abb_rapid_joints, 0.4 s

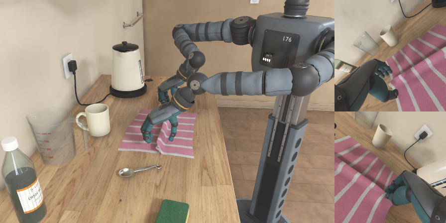R joints 67 73 -87 136 37 -96 112, 363 -287 39, 0 0 -100, 68 -73 0, 0, tips 14 38 124, 21 49 125, 4 48 126, -12 47 122, -28 49 109. L joints 84 3 -97 65 -106 45 -159, 530 -127 50, 1 -1 -100, -68 73 -2, 50, tips 15 -14 124, 21 -80 125, 4 -79 125, -12 -80 122, -27 -82 109. Torso joints 786. Camera 982 429 519, -58 -67 -47, -76 65 1
T_ROB_R: MoveAbsJ [66.6,72.9,-86.8,136.2,36.9,-96.1,112.3], vmax, fine, tool0;
T_ROB_R: g_MoveTo 0.0;
T_ROB_R: Set_thumb [14.1,37.7,124.5];
T_ROB_R: Set_index [21.4,48.6,125.1];
T_ROB_R: Set_middle [3.6,48.1,125.8];
T_ROB_R: Set_ring [-12.4,47.3,122.0];
T_ROB_R: Set_little [-27.6,48.9,109.4];
T_ROB_L: MoveAbsJ [84.0,2.9,-96.7,64.7,-105.7,44.7,-158.6], vmax, fine, tool0;
T_ROB_L: g_MoveTo 50.3;
T_ROB_L: Set_thumb [15.0,-14.2,124.0];
T_ROB_L: Set_index [20.9,-79.7,125.5];
T_ROB_L: Set_middle [3.8,-79.2,125.5];
T_ROB_L: Set_ring [-12.5,-80.1,121.7];
T_ROB_L: Set_little [-27.4,-82.0,109.3];
Set_torso [785.8];

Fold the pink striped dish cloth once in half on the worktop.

T_ROB_R: MoveAbsJ [66.6,72.9,-86.8,136.1,36.9,-96.0,112.2], vmax, fine, tool0;
T_ROB_R: Set_thumb [20.9,78.8,101.2];
T_ROB_R: Set_index [18.1,25.8,113.4];
T_ROB_R: Set_middle [5.4,35.2,117.9];
T_ROB_R: Set_little [-27.0,49.2,109.3];
T_ROB_L: MoveAbsJ [80.9,17.1,-98.0,88.1,-131.2,37.0,-136.1], vmax, fine, tool0;
T_ROB_L: g_MoveTo 50.7;
T_ROB_L: Set_thumb [15.2,-13.9,124.9];
T_ROB_L: Set_middle [4.5,-79.0,125.1];
T_ROB_L: Set_ring [-12.0,-80.2,121.3];
T_ROB_L: Set_little [-27.1,-81.6,109.1];
